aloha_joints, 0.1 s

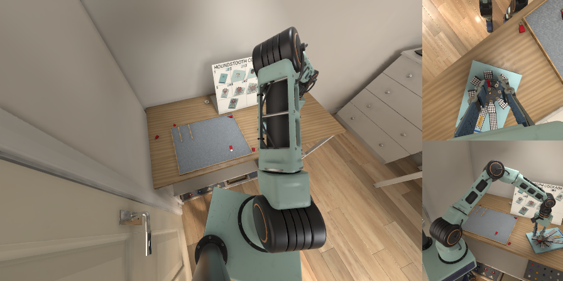R joints -17 59 -46 86 43 59 131, 556 -119 92, -10 -1 -100, -15 99 0, 30. Torso joints 429. Base. Camera -14 149 730, 50 11 -86, 22 -98 0
[-0.302, 1.032, -0.801, 1.504, 0.753, 1.037, 2.288, 0.22, 0.429, 0.000, 0.000, 0.000]

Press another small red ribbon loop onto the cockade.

[-0.386, 0.981, -0.767, 1.583, 0.724, 1.005, 2.176, 0.22, 0.430, 0.000, 0.000, 0.000]
